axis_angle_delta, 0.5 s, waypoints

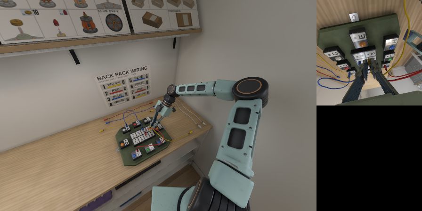R 437 197 97, -36 47 -81, -80 -60 0, 11. Head 2 42. Camera 3 138 684, 74 3 -67, 4 -100 0

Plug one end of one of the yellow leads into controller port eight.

position: 0.0 -0.1 -0.8; gripper: 0.0
head: 0.0 -0.1
